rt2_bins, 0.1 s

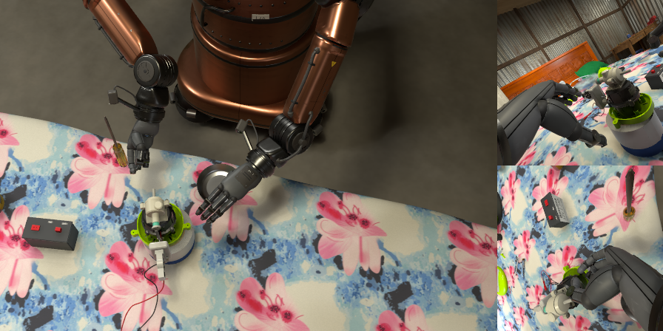R 709 -89 180, 95 27 -15, -3 -40 -91, 4, tips 15 27 90, 15 52 92, 5 37 63, -9 34 56. L 730 81 168, 39 -50 -78, -81 22 -54, 76, tips 13 5 104, 17 -83 105, 4 -84 105, -10 -84 102. Camera 1172 264 1273, -44 -11 -89, -25 97 1

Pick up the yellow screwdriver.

0 128 128 128 128 128 128 241 128 128 128 128 128 128 128 128 128 128 128 128 126 126 126 110 134 138 17 128 128 128 128 128 128 128 128 128 128 128 128
